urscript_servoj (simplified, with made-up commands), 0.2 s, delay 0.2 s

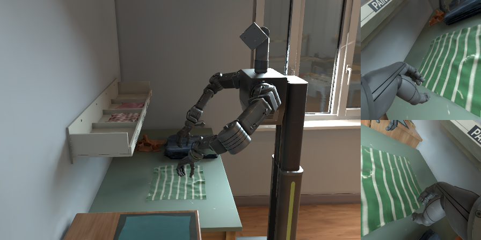R joints 69 67 -108 117 34 -30 44, 430 -219 140, 0 0 -100, 82 57 0, 29, tips 13 19 104, 18 61 105, 3 61 105, -11 60 102, -23 62 92. L joints 67 56 -108 121 23 -42 60, 417 141 138, 0 0 -100, -82 57 0, 27, tips 12 -19 105, 17 -59 105, 4 -59 105, -10 -59 102, -23 -61 92. Torso joints 827. Base. Camera 425 1528 867, 1 -95 -31, -100 -1 -2
right: servoj([1.1985, 1.1777, -1.8809, 2.0445, 0.5999, -0.5218, 0.7633])
right: rq_move(164)
right: set_thumb([0.013, 0.019, 0.104])
right: set_index([0.018, 0.061, 0.105])
right: set_middle([0.003, 0.061, 0.105])
right: set_ring([-0.011, 0.060, 0.102])
right: set_little([-0.023, 0.062, 0.092])
left: servoj([1.1753, 0.9855, -1.8851, 2.1171, 0.4001, -0.7329, 1.0494])
left: rq_move(170)
left: set_thumb([0.012, -0.019, 0.105])
left: set_index([0.017, -0.059, 0.105])
left: set_middle([0.004, -0.059, 0.105])
left: set_ring([-0.010, -0.059, 0.102])
left: set_little([-0.023, -0.061, 0.092])
set_torso([0.827])
set_base([0.000, 0.000, 0.0000])

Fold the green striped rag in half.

right: servoj([1.0507, 1.1679, -1.8478, 2.0442, 0.4075, -0.4984, 0.8612])
right: rq_move(169)
right: set_index([0.018, 0.060, 0.105])
right: set_middle([0.003, 0.059, 0.105])
left: servoj([1.0609, 0.9715, -1.8828, 2.1017, 0.2588, -0.7181, 1.0943])
left: rq_move(169)
left: set_thumb([0.012, -0.020, 0.105])
left: set_ring([-0.010, -0.060, 0.102])
left: set_little([-0.023, -0.062, 0.092])
set_base([0.000, 0.000, -0.0001])
